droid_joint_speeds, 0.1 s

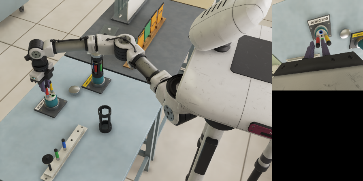R joints 38 96 -95 68 98 -87 32, 874 -42 156, 0 0 -100, -3 -100 0, 23. Torso joints 679. Base. Camera 152 759 1205, 23 -66 -72, -93 -37 5

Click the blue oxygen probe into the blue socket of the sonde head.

[-0.01, 0.11, -0.01, -0.01, 0.11, -0.03, -0.01, 0.79, 0.006, 0.000, 0.000, 0.00]
